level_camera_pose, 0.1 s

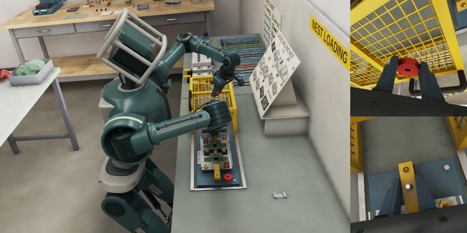R 86 930 1336, 3 76 65, 100 1 -5, 22. L 117 787 1458, -32 89 32, -71 0 -71, 32. Base. Camera 986, -6 52 85, 99 11 0
R522732584503576565600501495022 L529697615468589532429500429032 B500500500

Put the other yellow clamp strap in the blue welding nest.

R522733584503576565600501495000 L529697615468589532429500429000
